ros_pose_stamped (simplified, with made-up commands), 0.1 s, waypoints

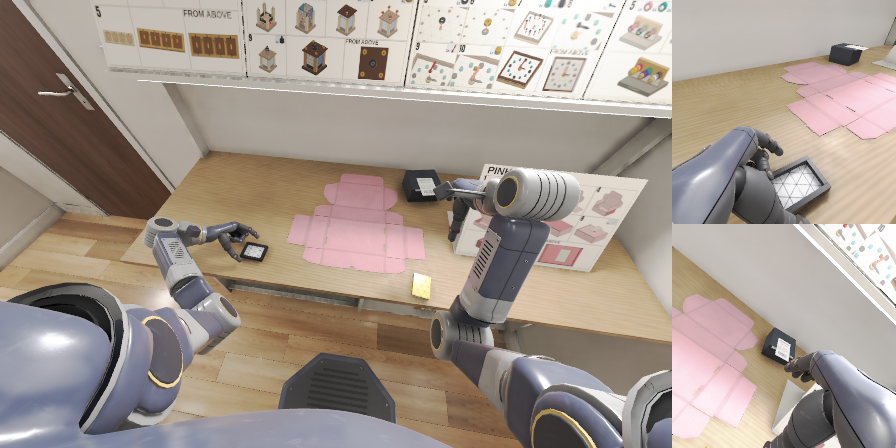R 479 -210 1044, 5 0 -100, 100 0 5, 96, tips 15 -12 123, 21 106 124, 4 106 125, -13 107 122, -28 104 102. L 453 356 811, -16 -58 -80, -97 26 0, 57, tips 15 2 124, 15 -95 126, 6 -44 73, -10 -41 63, -22 -39 58. Base. Camera 106 11 1472, 59 8 -81, 14 -99 0
right_pose: {position: {x: 0.4790, y: -0.2095, z: 1.0442}, orientation: {x: 0.708, y: 0.706, z: 0.017, w: 0.019}}
right_gripper: {position: 0.0960}
right_thumb: {thumb_x: 0.0149, thumb_y: -0.0120, thumb_z: 0.1231}
right_index: {index_x: 0.0211, index_y: 0.1057, index_z: 0.1242}
right_middle: {middle_x: 0.0039, middle_y: 0.1062, middle_z: 0.1253}
right_ring: {ring_x: -0.0125, ring_y: 0.1067, ring_z: 0.1216}
right_little: {little_x: -0.0282, little_y: 0.1044, little_z: 0.1022}
left_pose: {position: {x: 0.4535, y: 0.3561, z: 0.8115}, orientation: {x: 0.577, y: -0.754, z: 0.191, w: 0.250}}
left_gripper: {position: 0.0565}
left_thumb: {thumb_x: 0.0150, thumb_y: 0.0023, thumb_z: 0.1245}
left_index: {index_x: 0.0152, index_y: -0.0949, index_z: 0.1256}
left_middle: {middle_x: 0.0062, middle_y: -0.0436, middle_z: 0.0732}
left_ring: {ring_x: -0.0097, ring_y: -0.0412, ring_z: 0.0626}
left_little: {little_x: -0.0218, little_y: -0.0395, little_z: 0.0578}
base: {forward: 0.0000, left: 0.0000, turn_left: 0.000}

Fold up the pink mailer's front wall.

right_pose: {position: {x: 0.4787, y: -0.2097, z: 1.0443}, orientation: {x: 0.708, y: 0.706, z: 0.018, w: 0.018}}
left_pose: {position: {x: 0.4549, y: 0.3543, z: 0.8324}, orientation: {x: 0.577, y: -0.753, z: 0.191, w: 0.250}}
left_gripper: {position: 0.0556}
left_thumb: {thumb_x: 0.0151, thumb_y: 0.0019, thumb_z: 0.1245}
left_index: {index_x: 0.0153, index_y: -0.0950, index_z: 0.1257}
left_middle: {middle_x: 0.0062, middle_y: -0.0436, middle_z: 0.0738}
left_ring: {ring_x: -0.0097, ring_y: -0.0413, ring_z: 0.0639}
left_little: {little_x: -0.0217, little_y: -0.0397, little_z: 0.0580}
base: {forward: -0.0003, left: 0.0001, turn_left: 0.001}
